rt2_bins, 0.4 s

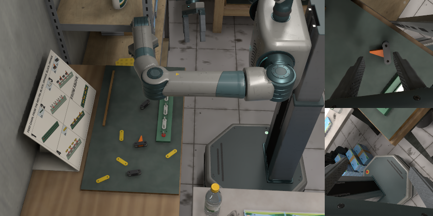R 359 -247 105, -8 68 -73, 51 -60 -61, 128. L 582 -91 67, 0 0 -100, -77 -64 0, 60. Base. Camera 399 1239 1496, 5 -61 -79, -100 -5 -3

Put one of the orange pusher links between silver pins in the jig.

0 128 128 128 128 128 128 0 128 128 126 128 128 128 136 128 128 128
